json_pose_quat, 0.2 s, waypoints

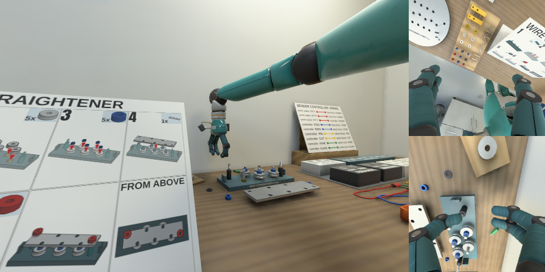R 546 -464 98, -1 -1 -100, 93 -37 0, 47, tips 0 -32 129, 12 31 130, -12 31 131. L 487 283 376, 0 0 -100, 0 -100 0, 126, tips 0 75 145, 12 -74 147, -12 -74 147. Base. Head -41 2. Camera 175 -60 201, 75 -66 -4, -66 -75 0
{"right": {"position": [0.546, -0.464, 0.098], "rotation": [0.002, 0.829, 0.560, -0.006], "gripper": 0.047, "thumb": [0.000, -0.032, 0.129], "index": [0.012, 0.031, 0.130], "middle": [-0.012, 0.031, 0.131]}, "left": {"position": [0.487, 0.283, 0.376], "rotation": [0.001, -1.000, -0.001, 0.001], "gripper": 0.126, "thumb": [0.000, 0.075, 0.145], "index": [0.012, -0.074, 0.147], "middle": [-0.012, -0.074, 0.147]}, "base": [0.000, 0.000, 0.000], "head": [-0.722, 0.037]}

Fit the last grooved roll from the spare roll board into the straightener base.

{"right": {"position": [0.600, -0.386, 0.086], "rotation": [0.001, 0.826, 0.563, -0.004]}, "left": {"position": [0.488, 0.284, 0.377], "rotation": [0.000, -1.000, -0.001, 0.000]}, "head": [-0.720, 0.037]}
